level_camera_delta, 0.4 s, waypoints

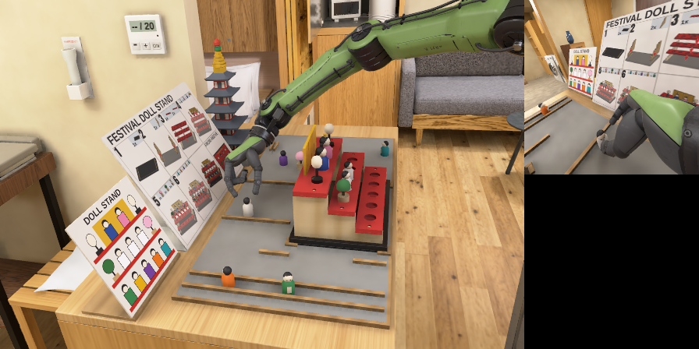R -80 526 977, 9 76 -65, -99 2 -11, 20, tips 15 22 124, 16 72 125, 6 44 74, -10 40 66. Base. Camera 592, -3 45 89, 100 7 0

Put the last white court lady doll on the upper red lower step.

R504531478513501505499t500500500i500500500m500500499r500500500
